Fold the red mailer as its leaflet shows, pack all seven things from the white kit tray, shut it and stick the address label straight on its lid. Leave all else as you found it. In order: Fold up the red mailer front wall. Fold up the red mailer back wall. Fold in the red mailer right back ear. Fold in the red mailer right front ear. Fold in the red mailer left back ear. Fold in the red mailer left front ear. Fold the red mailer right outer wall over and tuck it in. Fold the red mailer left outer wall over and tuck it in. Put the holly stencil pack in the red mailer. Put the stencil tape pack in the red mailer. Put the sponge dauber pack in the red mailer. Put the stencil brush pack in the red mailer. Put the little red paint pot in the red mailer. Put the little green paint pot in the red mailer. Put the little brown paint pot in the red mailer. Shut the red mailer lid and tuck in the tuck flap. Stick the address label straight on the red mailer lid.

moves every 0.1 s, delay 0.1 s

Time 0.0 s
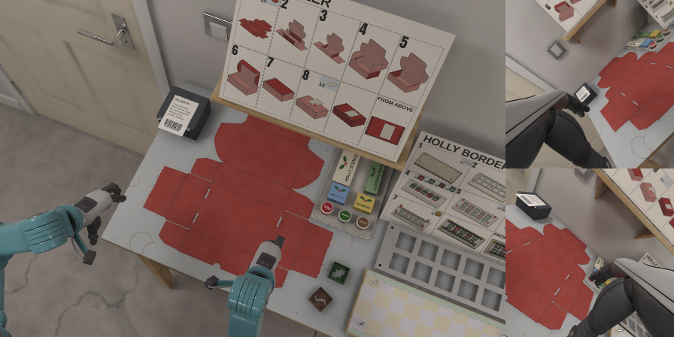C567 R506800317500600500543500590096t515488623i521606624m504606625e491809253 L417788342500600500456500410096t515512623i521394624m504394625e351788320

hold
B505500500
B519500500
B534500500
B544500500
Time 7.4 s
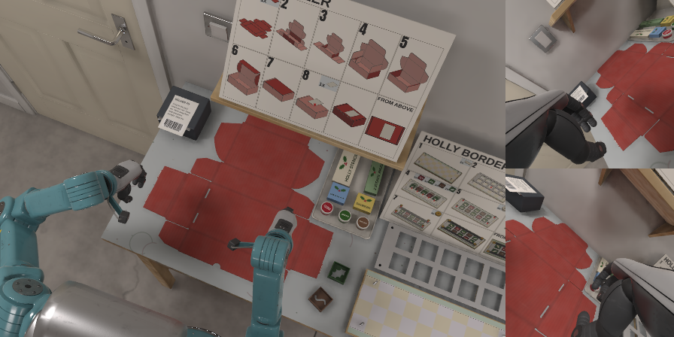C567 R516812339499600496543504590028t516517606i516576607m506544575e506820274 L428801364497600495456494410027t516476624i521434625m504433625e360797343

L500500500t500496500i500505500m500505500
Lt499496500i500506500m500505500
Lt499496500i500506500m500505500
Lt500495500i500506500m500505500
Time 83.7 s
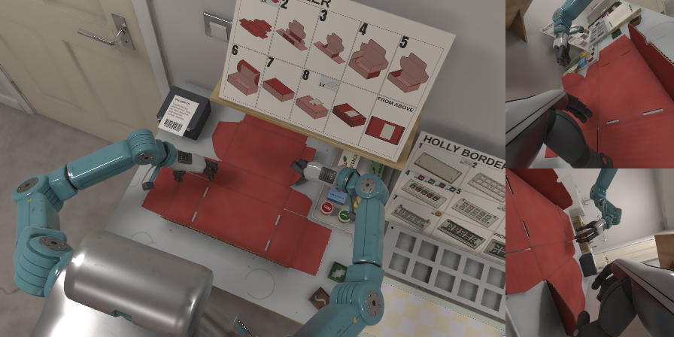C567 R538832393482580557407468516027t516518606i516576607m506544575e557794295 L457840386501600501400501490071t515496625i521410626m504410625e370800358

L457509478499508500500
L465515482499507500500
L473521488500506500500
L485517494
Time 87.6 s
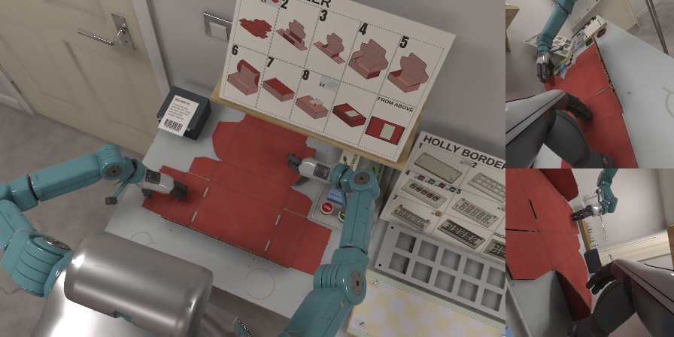C567 R535841399482580557407468516059t515508624i521583625m504582625e548792306 L438848377501600501400501503072t515497625i521410626m504410625e351791349

Rt500505500i500495500m500495500
Rt500505500i501495500m500495500 Lt499496500m500498501
Rt500504500i501495500m500495500
Rt500504500i500495500m500495500
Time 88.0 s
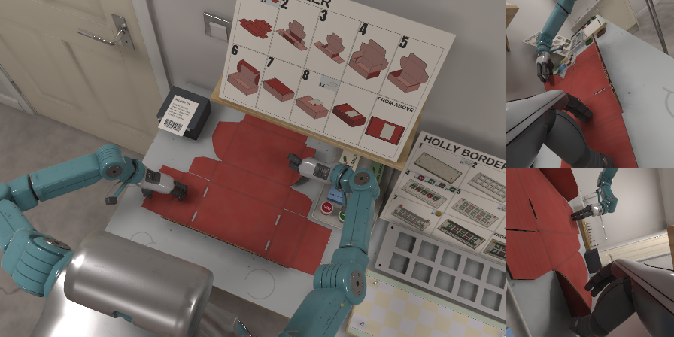C567 R535841399482580557407468516046t515514624i521576626m504576625e548792306 L438848377501600501400501503072t515497625i521409626m504409625e351791349

Rt500504500i500494500m500495500
Rt500504500i500494500m500495500
Rt500504500i500494500m500495500
Rt500504500i500494500m500495500
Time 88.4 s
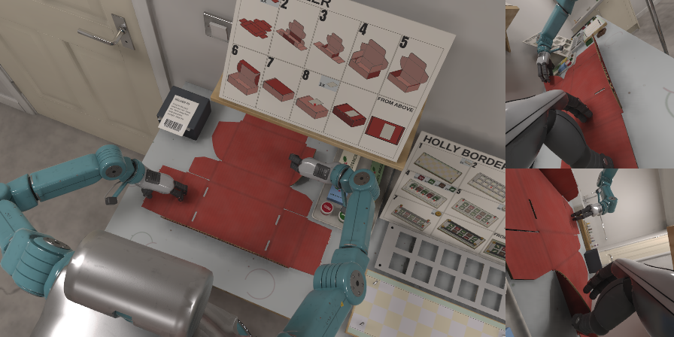C567 R535841399482580557407468516035t515519624i521569626m504569625e548792306 L438848377501600501400501503072t515497624i521410626m504409625e351791349

Rt500504500i500494500m500495500
Rt500504500i500494500m500495500
Rt500505500i500494500m500494500
Rt500505500i500494500m500494500
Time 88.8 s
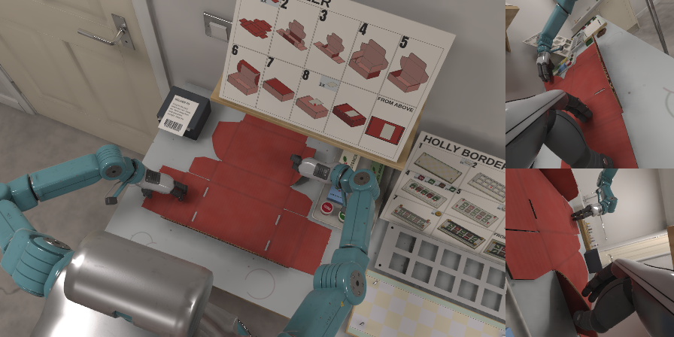C567 R535841399482580557407468516024t515523624i521562626m504563626e548792306 L438848377501600501400501503072t515497624i521410626m504409625e351791349

Rt500505500i500494500m500494500 Lm499498501
Rt500505500i500494500m500494500
Rt499500500i500494500m500494500
Rt500502499i500497499m500499499
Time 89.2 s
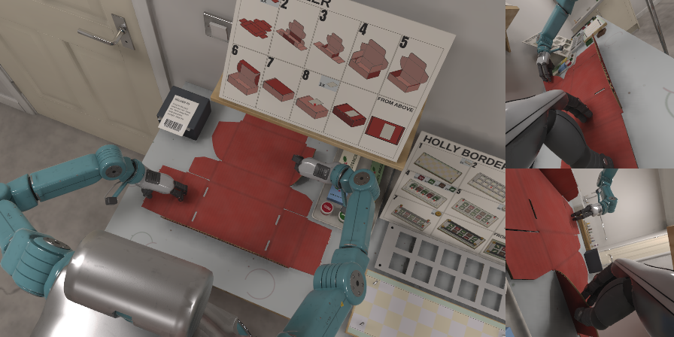C567 R535841399482580557407468516012t515529624i521555626m504556626e548792306 L438848377501600501400501503072t515497624i521410626m504410625e350791349

Rt500506499i499496498m500499499
Rt501513497i499491496m500497498 Lt499495500
Rt501517496i499492496m500494498
Rt501516495 Lm500498501
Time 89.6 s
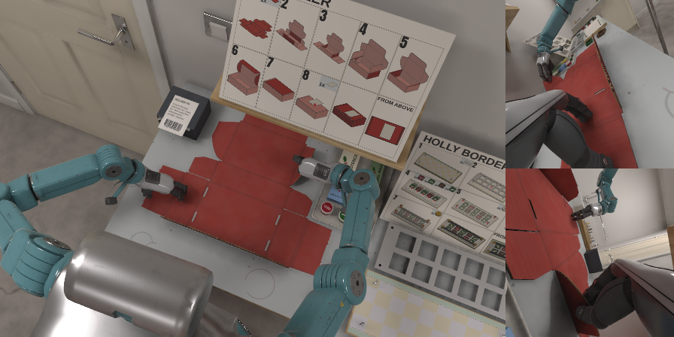C567 R535841399482580557407468516004t515531624i520548625m504553625e548792306 L438848377501600501400501504072t515497624i521410626m504410625e350791349

Rt501516495i499492496m500496499
hold
Lt499495501
Lm500499501
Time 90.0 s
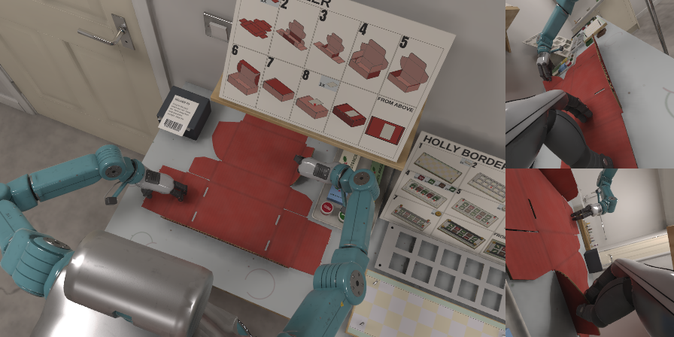C567 R535841399482580557407468517000t515533624i520547624m504547623e548792306 L438848377501600501400501504072t515497624i521410626m504409625e350791349

hold
hold
R497495500499501499500
R493488498499501498500
R491484496500502497500
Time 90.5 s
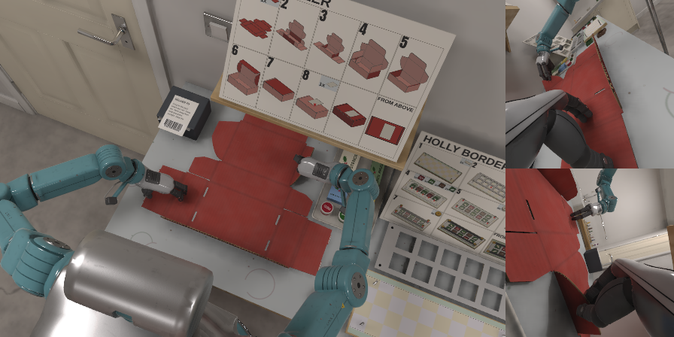C567 R535840399484581557407469518000t515533624i519547624m504547623e548792305 L438848377501600501400501503072t515497625i521410626m504410625e350791349

R491482494500502496500
R490481491499502496500
R488481488498502496500 L499508500
R486481486499503495500e519495482
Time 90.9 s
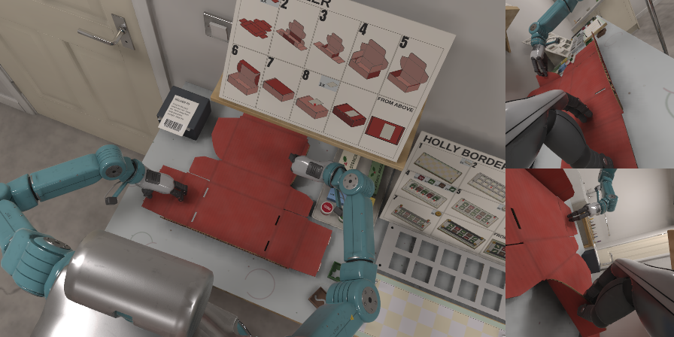C567 R531832395491582557406475521000t514533624i519547624m504547623e555795297 L438848376501600501400501504072t515497625i521410626m505410625e350791349

R485481484499503495500 Lt500495500
R485483481499502496500 Lm499499500
R487485479499501497500
R488488479500500499500t506516495i501494497 Lt501495500
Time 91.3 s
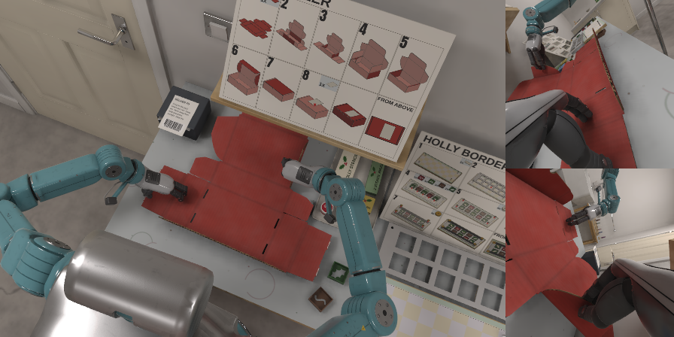C567 R527825388500583556405482526000t512532624i519546624m504547623e562792289 L438848376502600500400502504072t514497624i521409626m505409625e350791349

R489490479501499500500 Lt502495500m498499501
R489492480502499500500
R489494480503499499500 Li500501500
R489496479503499499500t508517495i499495498m500499499 Lt502494501
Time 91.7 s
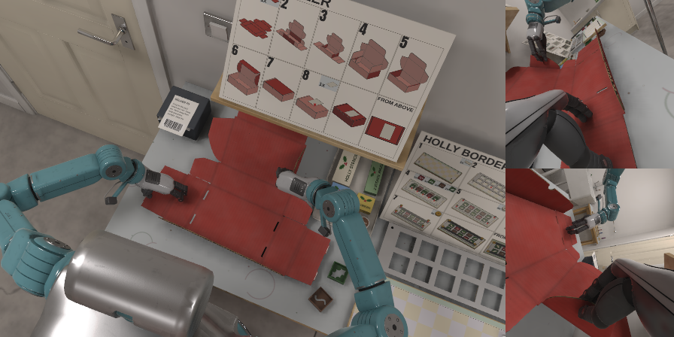C567 R523820380502581559405483526000t511532624i522546624m504547623e567792281 L438848376501600500400501504073t514497624i521409626m505409625e350791349

R488497477503499499500
R488500477502499499500 Lt503494501
R488502478502499500500 Lm498500501
R489503480503499500500
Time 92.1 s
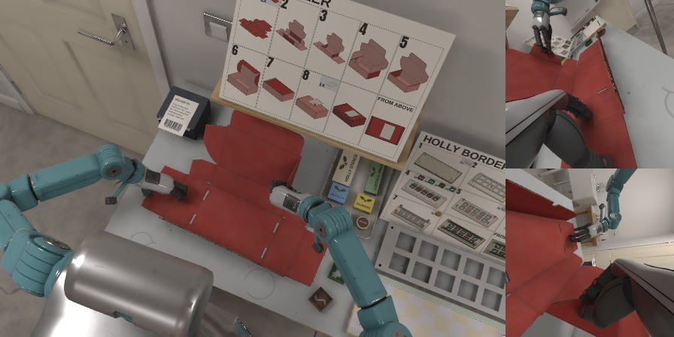C567 R519819370504578563405484525000t512532624i522547624m504547623e570792273 L438848376501600501400501504072t514497624i521410626m504409625e350791349

R491504483503499499500
R494504490t509517495i498493497
Lt503494501
Lm499501500
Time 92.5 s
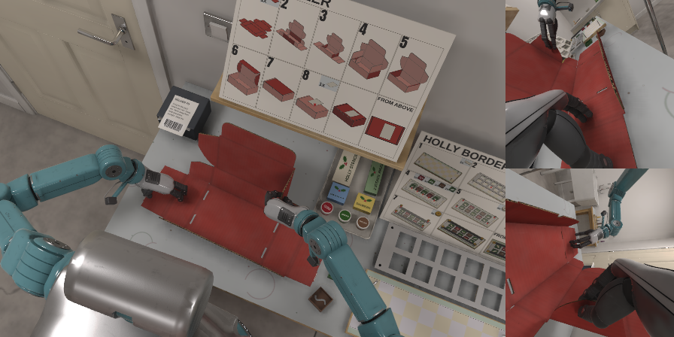C567 R517819364504575566404484524000t513533624i521547624m504547623e571793266 L438848376501600501400501504072t514497624i521410626m504409625e350791349

Lt504494501
R499503501 Lt504494500
Rt509516496i500495498
Rt509515496 L499509500499499501500
Rt509514496i500496498 L500510500499499502500
Rt508513496m501500500 L499511500
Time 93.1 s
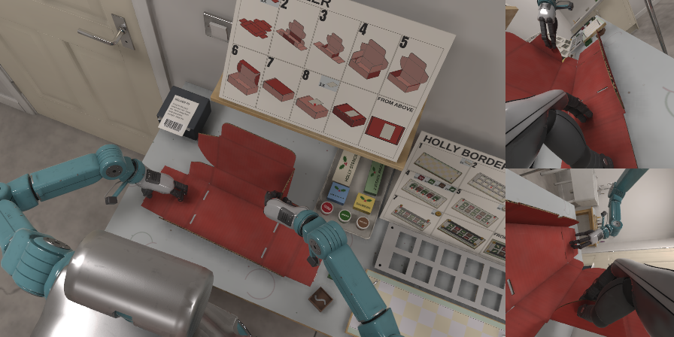C567 R516819364504575566404484524000t514533624i520547624m504547623e571793266 L438848377501600501400501504072t515497624i521410626m504409625e351791349

R498503497500502500500 L499512500i500499500m500501501
R495502490501505499500 Lm500500501
R492501485503505499500i500498499m500499500 Lt501496501i499498500
R491503483504503499500t506512497 L498512499500499502500
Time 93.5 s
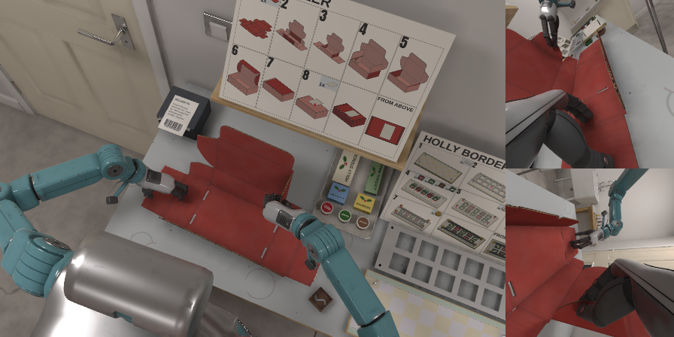C567 R516818362507574566405485527000t515533624i520546624m505548623e571793264 L439848377501600500400501504070t517496624i522411626m504410625e351792349

R491506483504501499500 Lt500496501i499497500
R491507484504500498500
R491508485504500498500 L498512500
R492510485504500498500 Lt500497500m500499501
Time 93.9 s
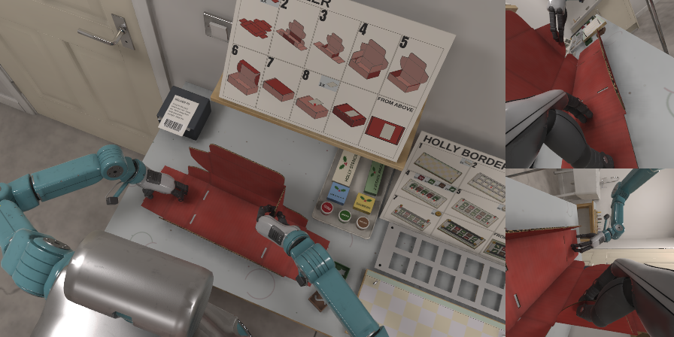C567 R512819354511570571405485529000t515532624i520546624m505548623e570796256 L439848377500600501400500504070t516496625i521411626m504410625e351792349

R492511485503500498500 Li499496499
R492513484503500498500
R494511488503500499500 Lt499497500
R497507495i501499499 Lt499497500i500501500m500498502
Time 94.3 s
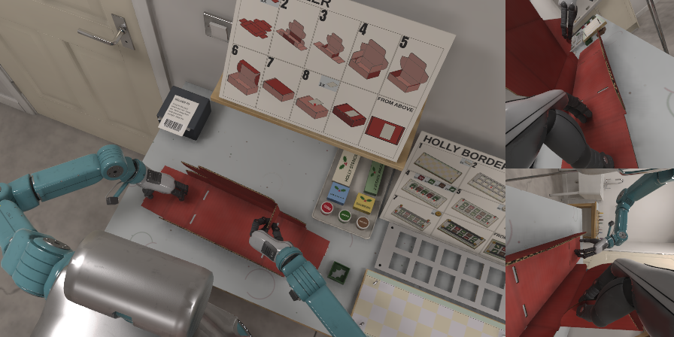C567 R509823347513565575405486528000t515532624i520546624m505548623e568799249 L439848377500600501400500503071t516496625i521408625m504410625e351792349

R499503500
Lt498497500i501502501
R500502502 Lt498497500
R500503501
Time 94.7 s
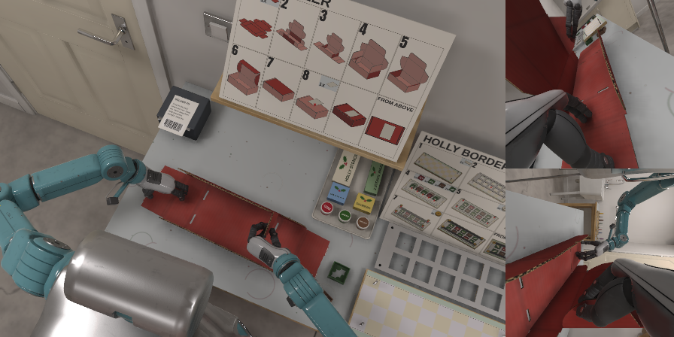C567 R508824346513564576405486528000t515532624i521546624m505548623e567799246 L439848377501600501400501503071t516496624i521409625m504411625e351792349

R497506495500498501500 Lt497497500i500501500m499497502
R495510489501496503500
R494514487502494504500
R495516488503494504500 Lm499496502
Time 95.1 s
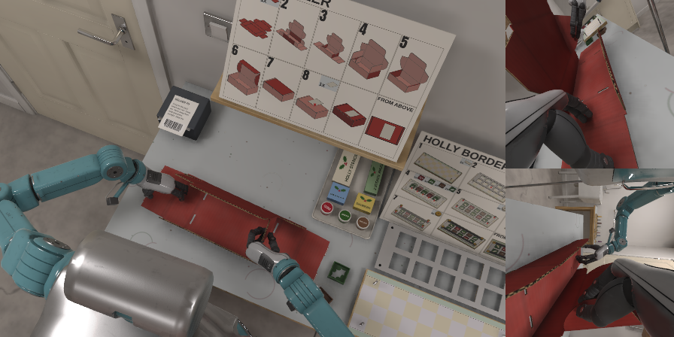C567 R507826342509563577404483524000t515532625i521546624m505547623e568798244 L439848377501600501400501503071t516497624i521410625m504411625e351792349

R495516490503495503500 Lt497497500
R496516491502496503500
R497515492501496503500 Lm499495502
R497514494502496502500
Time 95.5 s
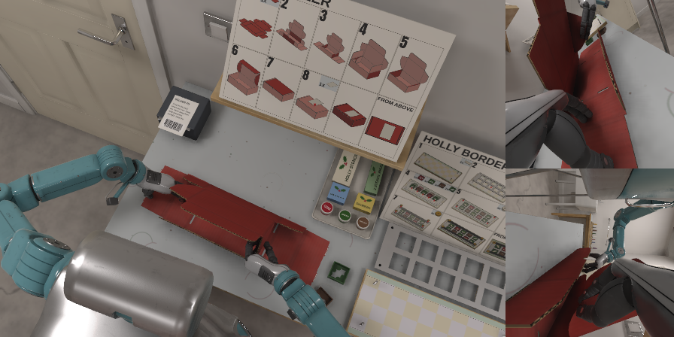C567 R504832338501559580404478517001t514532625i522547625m505547623e569795240 L439848377501600501400501503071t516496624i521410625m504411625e351792349

R498513496502496502500
R498512497 Lm500495502
R499508499
R499505500 Lt497498501
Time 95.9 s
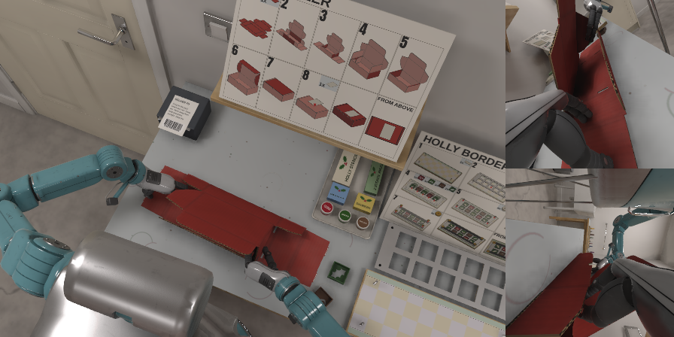C567 R503836335497557582404476513001t513532625i522548625m505548623e571793240 L439848377501600501400501503071t516496624i521410625m504411625e351792349

Lm500494502
R500503502
Lt496499500
hold
R500504501
R500506501
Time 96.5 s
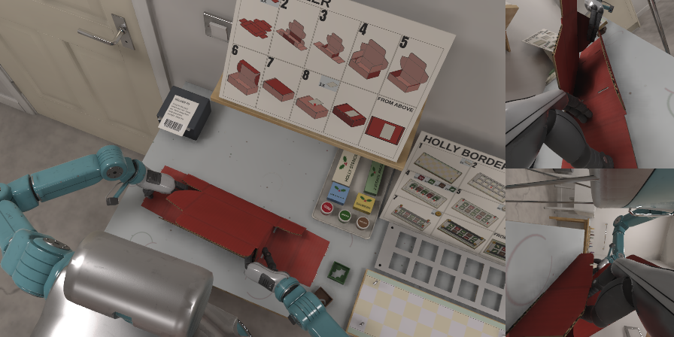C567 R503837335497557582404476513001t513532625i522548625m505548623e571793240 L439848377501600501400501503070t516496625i521410625m504410625e351792349

R499507500 Lt496500499m499493501
hold
hold
hold
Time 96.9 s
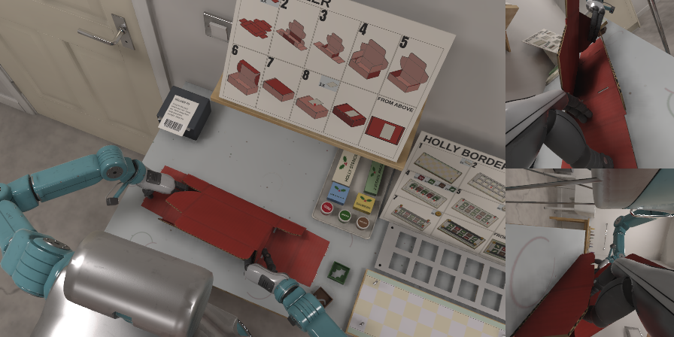C567 R503838335497557582404476513001t513532625i522548625m505548623e570793239 L439848377501600501400501503071t515496624i521410625m504410625e351792349

hold
hold
Lt496500500m500492502
hold
hold
Lt496501500m500492501
Ri499496498
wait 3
Lm500492502
Lt496502500
Lm500491502
hold
hold
Lt495502499m500491501
hold
Lt495503499m500490501
hold
Lt496502500
hold
Lt497502500
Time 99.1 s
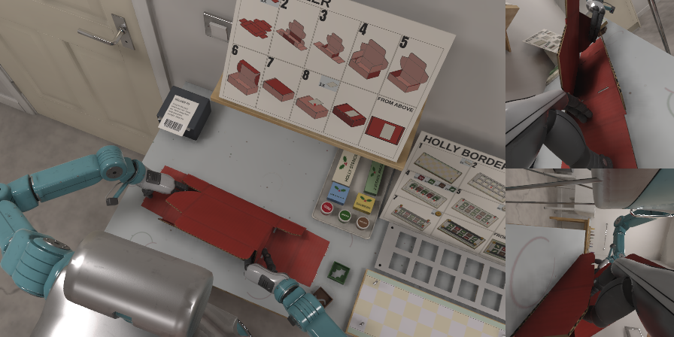C567 R503838335497557582404476513001t513532625i521548625m505548623e570793239 L439848377501600501400501503071t514497624i521410625m504410625e351792349

hold
hold
Lm499490502
Lt498502500
hold
hold
hold
Lm499489501
hold
Lt499502500
hold
hold
hold
hold
Lm499489501
Lt500503499
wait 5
Lt500502500m499488501
hold
Lt500502501
hold
hold
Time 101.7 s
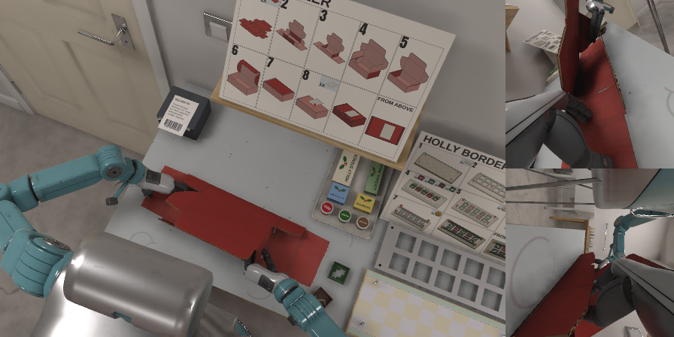C567 R503838335497557582404476513001t513532625i521548625m505548623e570793239 L439848377501600501400501503071t515496624i521410625m504409625e351792349

Lt501503500
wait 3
Lm499489501
hold
hold
Lt501503499
hold
hold
Lt501503500
